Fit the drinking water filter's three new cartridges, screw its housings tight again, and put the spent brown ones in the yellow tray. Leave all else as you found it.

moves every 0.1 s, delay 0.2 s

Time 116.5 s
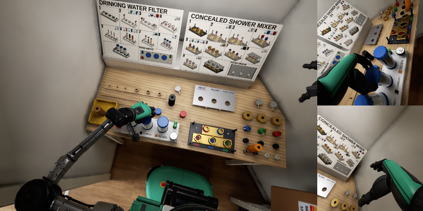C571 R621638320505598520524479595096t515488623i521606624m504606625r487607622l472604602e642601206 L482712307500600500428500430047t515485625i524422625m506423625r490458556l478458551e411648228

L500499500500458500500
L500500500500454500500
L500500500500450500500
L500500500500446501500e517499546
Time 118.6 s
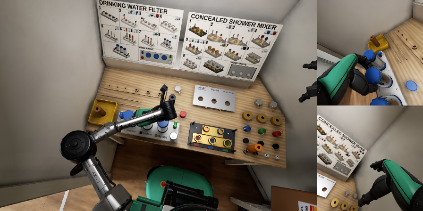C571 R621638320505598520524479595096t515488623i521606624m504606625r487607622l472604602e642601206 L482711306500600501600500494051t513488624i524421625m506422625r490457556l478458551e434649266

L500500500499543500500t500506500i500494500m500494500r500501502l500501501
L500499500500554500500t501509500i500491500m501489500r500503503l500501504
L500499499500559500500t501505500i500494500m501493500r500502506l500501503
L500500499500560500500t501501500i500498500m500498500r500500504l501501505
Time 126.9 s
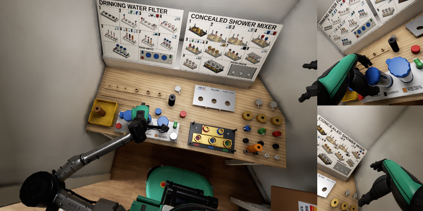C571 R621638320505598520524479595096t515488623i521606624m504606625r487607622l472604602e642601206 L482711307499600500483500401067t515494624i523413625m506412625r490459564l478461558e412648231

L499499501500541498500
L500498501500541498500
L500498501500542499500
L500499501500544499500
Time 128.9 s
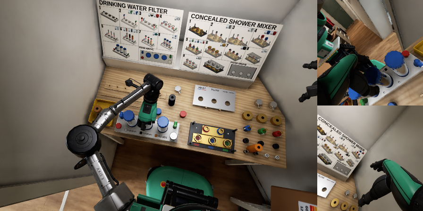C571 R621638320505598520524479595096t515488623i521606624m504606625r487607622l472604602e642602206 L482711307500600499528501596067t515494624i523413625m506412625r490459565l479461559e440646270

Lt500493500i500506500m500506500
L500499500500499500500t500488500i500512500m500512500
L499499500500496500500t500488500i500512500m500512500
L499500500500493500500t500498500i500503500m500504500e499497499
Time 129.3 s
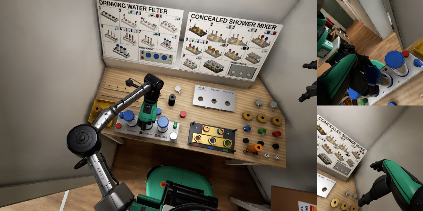C571 R621638320505598520524479595096t515488623i521606624m504606625r487607622l472604602e642602206 L483711307500600499528501596054t515488624i523419625m506418626r490459565l479461559e440646270

L500500500500485500500t501484498i499506499m500505498r500500499l500500499
L500500500500475500500t504467492i499514497m499513495r500500497l500500497
L500500500500462500500t505457486i498521495m499519493
L500499500500450500500r500500497e477501481
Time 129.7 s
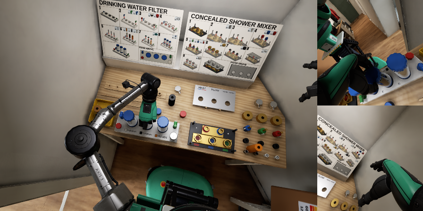C571 R621638320505598520524479595096t515488623i521606624m504606625r487607622l472604602e642601206 L483711307500600499505501600049t514485624i524421625m506422625r490459564l479461558e438646269

L500499500500443500500t505456485i498524495m500522494r500500497l501499498
L500499499500440500500t505457485l501499498
L500499499501440499500r500499497l501499498
L500500500501440499500m499521493l500500498
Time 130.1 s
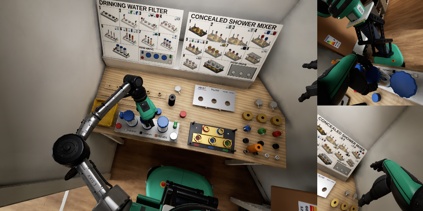C571 R621638320505598520524479595096t515488623i521606624m504606625r487607622l472604602e642601206 L482711307499600499432500573047t515484624i525422625m507422625r490459560l479460555e427647259

L500500500500440499500
L500500499500440499500t505457485i497523495m499520494r500499497l500500498
L500500499501444500500
L501500500501450500500t506458486i497522495l500499498
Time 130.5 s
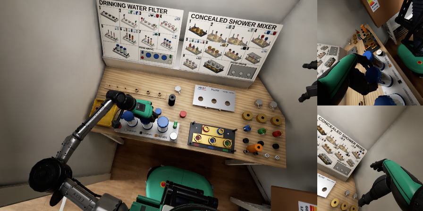C571 R621638320505598520524479595096t515488623i521606624m504606625r487607622l472604602e642601206 L482711308500600499400500493047t515484624i525422625m506422625r490458558l479460553e415648239

L501500500501455499500
L501500500501457500500e496503481
L502501500500458500500t505459487m500518495r500499499
L502501500500458500500
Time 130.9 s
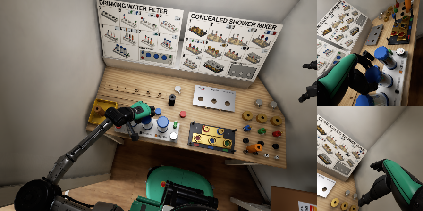C571 R621638320505598520524479595096t515488623i521606624m504606625r487607622l472604602e642602206 L481710307501600500429500430047t515485624i524422625m506423625r490458556l478459551e411648228

L502501500500457501500i498521496
L502501500501455501500t505460487
L502501500501452501500
L502501501500446501500e517497547
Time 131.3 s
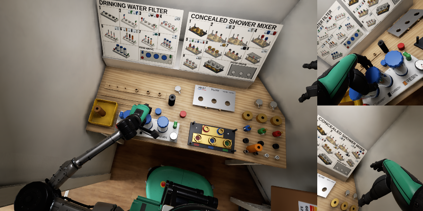C571 R620638320505598520524479595096t515488623i521606624m504606625r487607622l472604602e642602206 L481710307501600500485500401047t515485624i524422625m506423625r490457556l478459551e411649230

L501501501500442501500
L501501501500440501500e534493559
L501501501499439501500
L501500502499440502500
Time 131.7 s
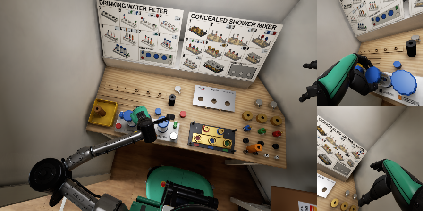C571 R620638320505598520524479595096t515488623i521606624m504606625r487607622l472604602e642601206 L481710306502600501563500423047t514485624i524422625m506422625r490457556l478459551e421647250

L501500501499446502500t507461488m499517495
L500500501499458501500
L500500501499473501500e515500513
L500500501499488501500
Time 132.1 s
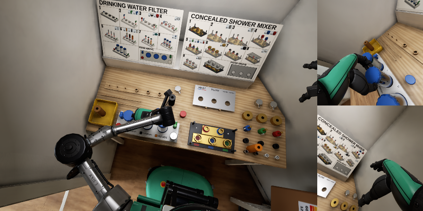C571 R621638320505598520524479595096t515488623i521606624m504606625r487607622l472604602e642602206 L482710306500600501599500489047t514485624i524422625m506423625r490457556l478459551e433649265

hold
hold
L500500500500500500500
hold
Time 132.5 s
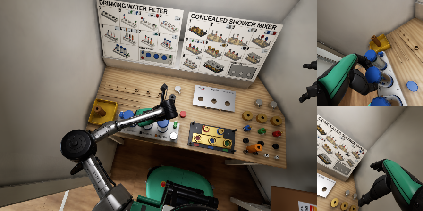C571 R621638320505598520524479595096t515488623i521606624m504606625r487607622l472604602e642601206 L482710306499600501600501500047t515485624i524422625m505423625r490457556l478459551e435648267

hold
L500500501
L500500500500500500500
hold
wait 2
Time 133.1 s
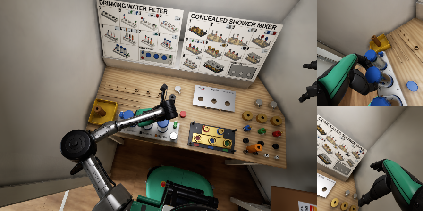C571 R621638320505598520524479595096t515488623i521606624m504606625r487607622l472604602e642601206 L482710306499600501600501500047t516485624i524422625m505423625r490457556l478459551e435648266

L500500501500501500500t504469492i498516497m500513496
L500501502499502500500t501489499i499506499m500505499
L500501502500505500500t500501500i500499500m500499500
L500501502500509500500t500501500m500499500
L500501501500519500500t500501500i501498500m500498500
L500500501500530500500t500502500i500498500m500498500
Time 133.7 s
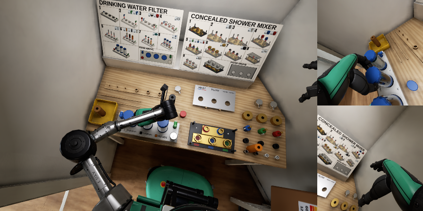C571 R621638320505598520524479595096t515488623i521606624m504606625r487607622l472604602e642601206 L482710306499600501600501495051t516487625i523420625m505421625r490457556l478459551e434648266

L500500501500543500500t500506499i500495500m500495500r500501501l500501501
L499500500500554500500t500509500i500491500m501489500r500501502l501502503
L499500499500559500500t500506500i500494500m501492500r500501505l501502505
L500499499500559499500t499502500i500499500m501498500r500501504
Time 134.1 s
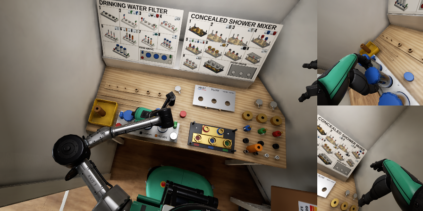C571 R621639320505598520524479595096t515488623i521606624m504606625r487607622l472604602e642601206 L482710307500600500584500446059t516491624i524416626m505417625r490458556l478459551e425648256

L500499499501559499500i500501500r500501506
L500500499501558499500t499499500r500501505l500499503
L500500500501552499500t500499500r500501504
L500499500501547499500l500500502
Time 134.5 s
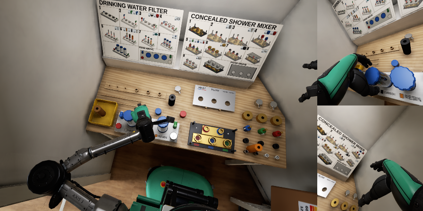C571 R621638320505598520524479595096t515488623i521606624m504606625r487607622l472604602e642601206 L482710307500600500512500401067t515495624i524412626m506412625r490459563l479461556e413648234

L500499500500545499500r500500501l500500501e496502483
L499499501500543499500l500500501
L500500502500541498500l500500501
L500499501499542498500
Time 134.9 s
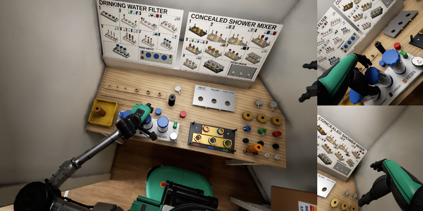C571 R621639320505598520524479595096t515488623i521606624m504606625r487607622l472604602e642602206 L482711307499600500445499417066t515494624i524412626m506412625r490460566l478460558e411649227

L500499500499544499500
L500499500500547499500
L501500500499552499500e514496537
L501500500499557500500
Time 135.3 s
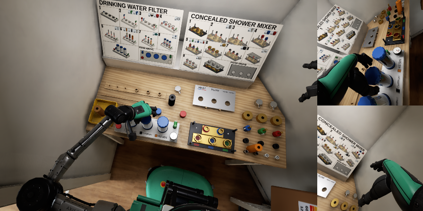C571 R621638320505598520524479595096t515488623i521606624m504606625r487607622l472604602e642602206 L482710307500600500406500466066t515494624i524412626m506413625r490460566l478460559e413649235

L501499500499559500500e527492549
L501500499499560500500
L501498500499560500500
L501499499499560501500
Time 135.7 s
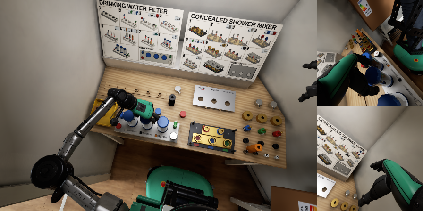C571 R621639320505598520524479595096t515488623i521606624m504606625r487607622l472604602e642602206 L482710307500600501418500557066t515494624i524412626m506413625r490460566l478460559e423646254

L500499500499560501500e535496534
L500499499499560501500
L500499499499550501500
L500499500499536502500
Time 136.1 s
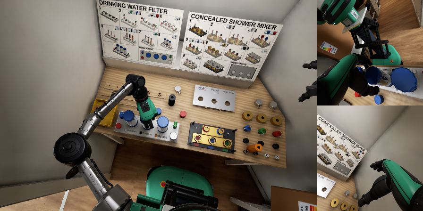C571 R621639320505598520524479595096t515488623i521606624m504606625r487607622l472604602e642602206 L483710307501600500482500598066t515494624i524412626m506413625r490460566l478460559e436645267

L499499500500520502500
L500500499500508501500
hold
L500500500
